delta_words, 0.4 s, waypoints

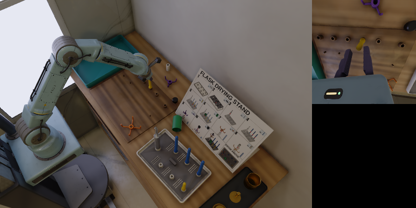R -83 1023 816, 22 93 29, 78 1 -62, 30. Base. Camera 1145, -4 84 54, 100 5 0

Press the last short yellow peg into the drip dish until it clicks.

R right 4 down 32 away 12 B500500500
